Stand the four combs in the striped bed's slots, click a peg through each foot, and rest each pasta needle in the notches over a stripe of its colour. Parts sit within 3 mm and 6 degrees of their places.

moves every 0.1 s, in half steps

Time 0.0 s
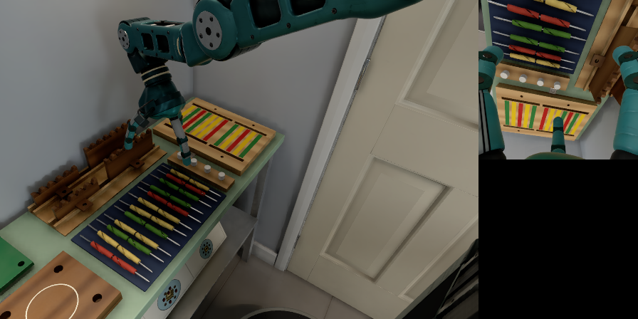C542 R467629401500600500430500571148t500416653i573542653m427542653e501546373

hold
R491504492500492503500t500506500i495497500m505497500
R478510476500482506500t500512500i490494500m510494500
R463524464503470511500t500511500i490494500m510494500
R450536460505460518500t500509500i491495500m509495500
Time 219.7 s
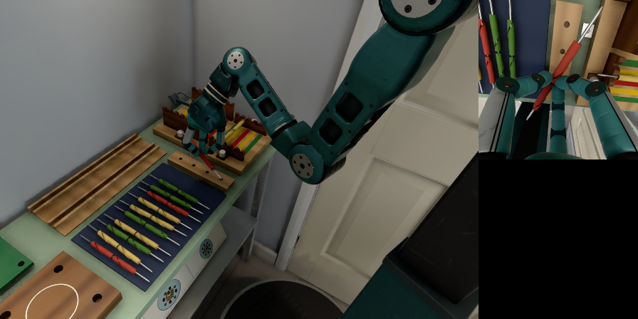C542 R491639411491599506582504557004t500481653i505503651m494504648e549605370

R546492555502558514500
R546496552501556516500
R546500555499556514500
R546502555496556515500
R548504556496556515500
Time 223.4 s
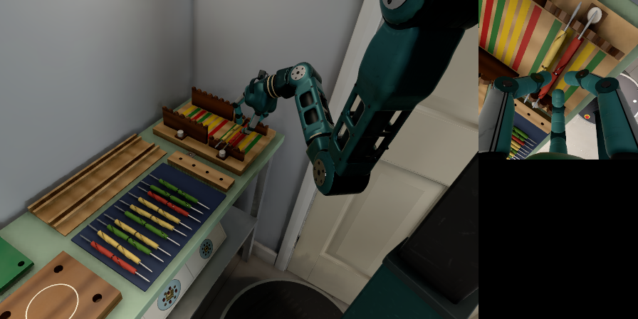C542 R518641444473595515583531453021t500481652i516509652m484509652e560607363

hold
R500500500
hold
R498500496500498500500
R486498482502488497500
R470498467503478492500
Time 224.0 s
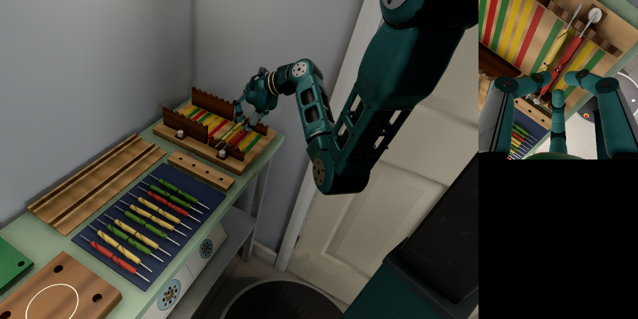C542 R518640443473595515583531454021t500481652i516509652m484509652e560607363

R456502452504464488500
R449510441506454485500
R448514436506448485500
R450512437506446485500
R452510441504444485500
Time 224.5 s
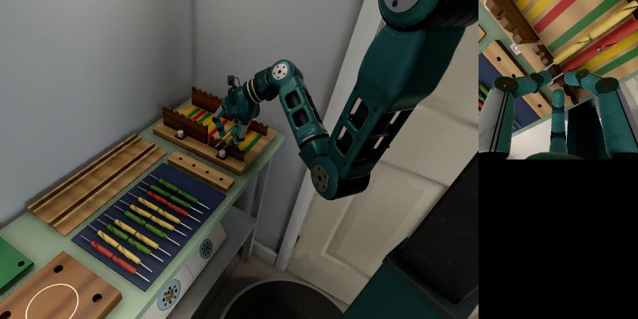C542 R507642429480597512597521489021t500481652i516509652m484509652e559607362

R452508444504442485500
R454510445501442486500
R452512444501444486500
R451512443500444487500
R449512441500442487500
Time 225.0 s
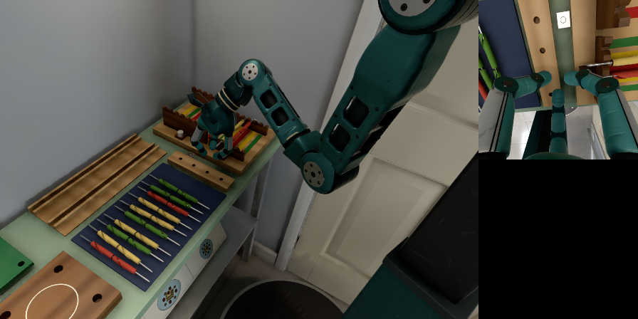C542 R494645413490599507590506543021t500481652i516509652m484509652e554606366

R447512440497442488500
R447512440496444489500
R449512441494448491500
R453512442496452492500
R459516451498462493500
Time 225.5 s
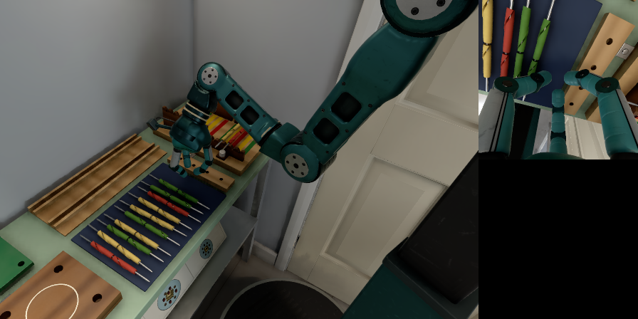C542 R481648398498600501560500580021t500481652i516509652m484509652e544604371

R469518464496474495500
R483512480497488498500
hold
R500500500499500502500
hold
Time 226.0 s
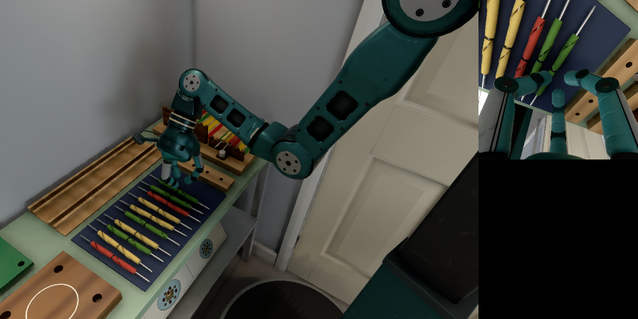C542 R477651393501600500550500586021t500481652i516509652m484509652e540603371

hold
R498520499500502500500
R498538496500504500500
R500546497500504500500
R500538500
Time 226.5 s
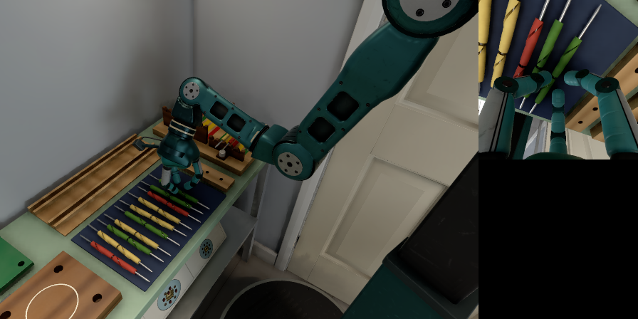C542 R477657392500600500552500585021t500481652i516509652m484509652e540603371

R502524501
hold
Ri501501501m499501501
hold
Rt500502501i499499501m501499501
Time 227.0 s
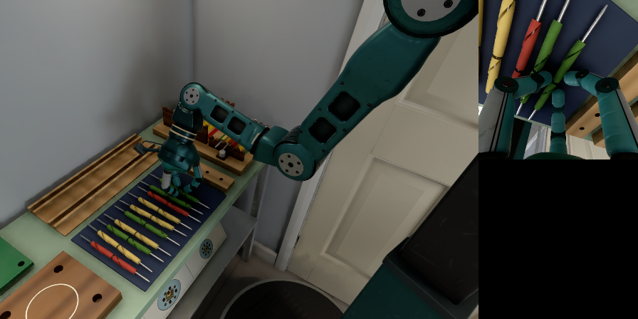C542 R477659392500600500552500585020t500481652i516509652m484509652e541603371

Rt500504500i497498500m503498500
Rt500505500i496498500m504498500
R502508501t500500499i495497500m505497500
Rm499500500
Ri495497500m499500500
Rt500501500i495497500
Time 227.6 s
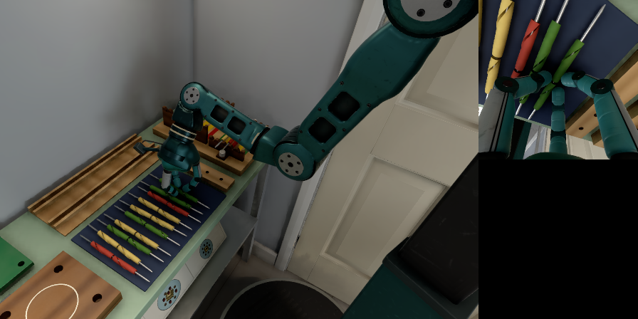C542 R476659393499600500552500585015t500481652i511507653m487508652e541603371

Rt500501500
Rt500505498i494497497m506497497
Rt500515492i483490488m518490489
Rt500523487i474485479m527484480
Rt500525486i472484477m524486482
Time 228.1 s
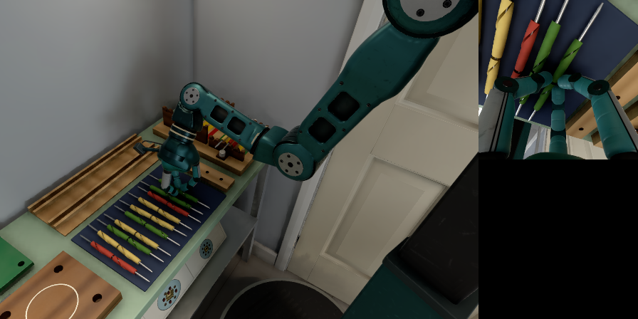C542 R476659393499600500552500585006t500482652i506503650m493504649e541603371

Rm523487482
hold
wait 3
R501502498
R501498498
R501490498
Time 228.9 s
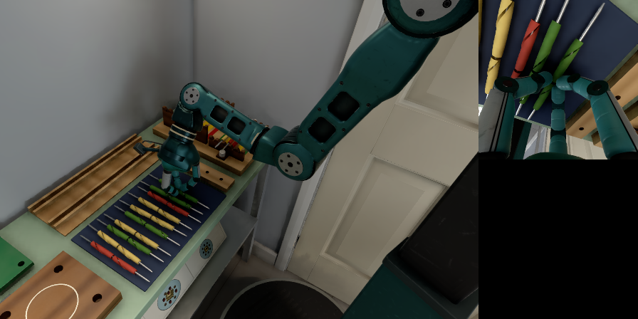C542 R477659393500600500552500585005t500482652i505503650m494504649e541603371

R501480498
R501470498
R503466500
R502476501
hold
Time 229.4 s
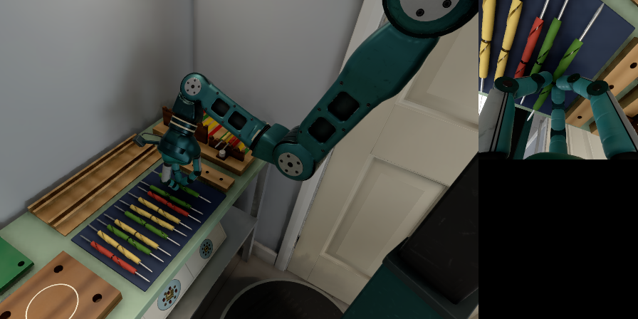C542 R477653392500600500552500585004t500482652i505503650m494504649e541603371

hold
hold
R500474513502510501500
R502446527503524502500
R505428546502540504500
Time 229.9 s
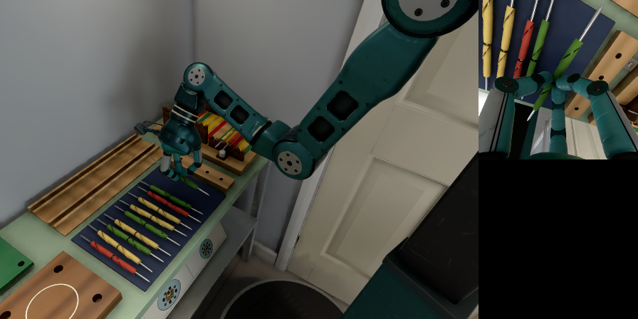C542 R477646396499600501561500579004t500482652i505503650m494504649e541603371

R509430562502550504500
R508440579501558506500
R507454590502562507500
R509472597502562507500
R511484601501562508500
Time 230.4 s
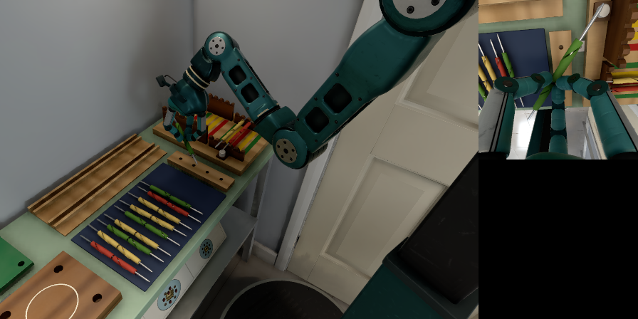C542 R479634418494600503592504538004t500482652i505503650m494504649e541602377

R513492602501562508500
R511498601501562508500
R510500603501562508500
R510502603500562510500
R510502606500562510500
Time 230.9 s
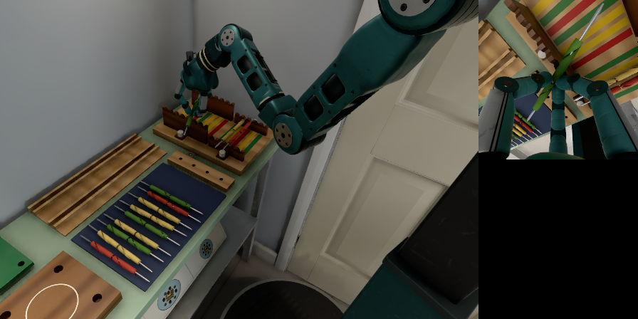C542 R482633444489599507598512484004t500482652i505503650m494504649e541600385

R512506604499560512500
R510516596498552509500
R509530577500542507500
R505540544502524504500
R504542515502510501500
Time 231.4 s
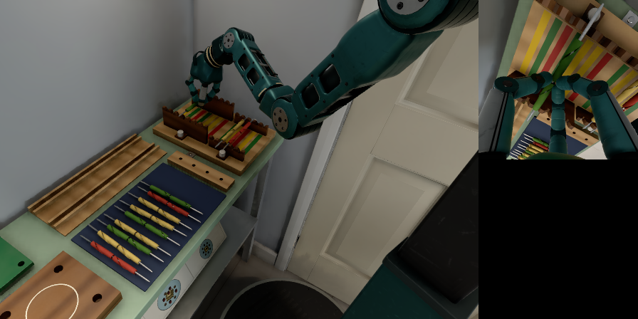C542 R484639463486599509585517450004t500482652i505503650m494504649e540596393

R501528498
hold
hold
hold
Rt500524487i476486480
Rt500519491i484490487m515491489
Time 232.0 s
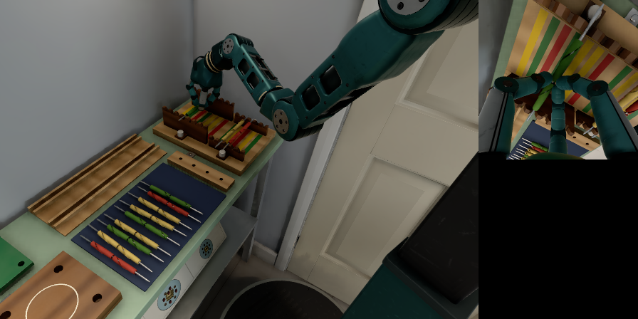C542 R484642463486599510585517450004t500482652i505503650m494504649e540597392

Rt500508497i499499497m501499498
Rt500500501i510506502m491505503
R499502502t500499501i512507503m490506504
Ri512507504m490506504
R500500500t500499500i506503502
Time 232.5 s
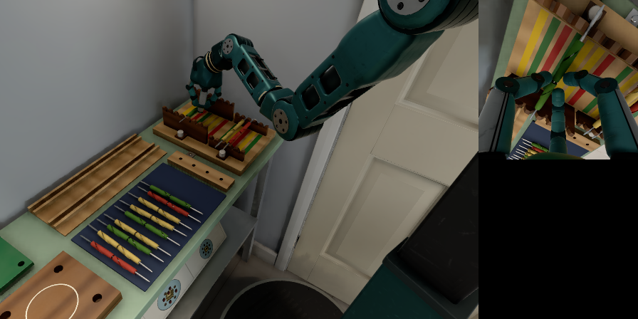C542 R484642463486599510585517450020t500481653i516509652m485509652e540597392

Ri501501500m498501500
hold
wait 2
R500496500
R503490500
R504480498
